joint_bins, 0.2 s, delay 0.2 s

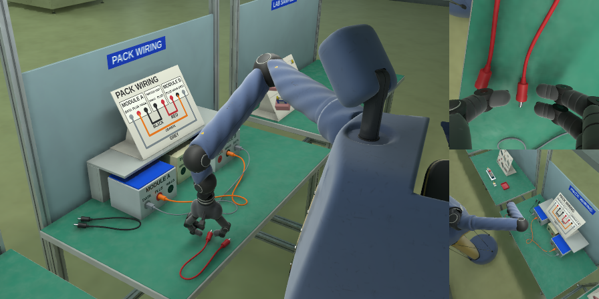R joints 98 44 -125 123 -73 -19 155, 597 -319 34, 8 -21 -97, 98 21 3, 36, tips 0 -32 161, 15 27 160, -15 26 160. Torso joints 798. Base. Camera -50 917 1124, 38 -80 -47, -90 -43 1

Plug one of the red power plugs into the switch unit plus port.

127 124 126 127 125 124 125 57 128 128 128 128 128 128 128 128 128 128 128 128 128
